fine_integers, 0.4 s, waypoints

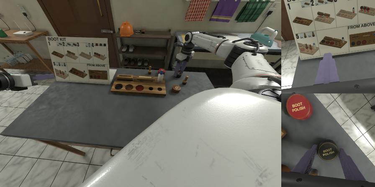R 406 -674 828, 0 0 -100, -10 -100 0, 61. L 769 65 954, 59 -60 -54, -71 -70 0, 0. Base. Head -40 49. Camera 130 -50 1281, 51 -42 -75, -64 -77 0
40579,-67390,82845,31370,-1534,36,6126,76903,6491,95382,22774,-9510,12460,0,0,0,0,-6984,8495

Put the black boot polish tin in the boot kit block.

40606,-67273,83445,31371,-1533,34,4391,76905,6497,95384,22774,-9510,12461,0,-8,3,-1,-6970,8502
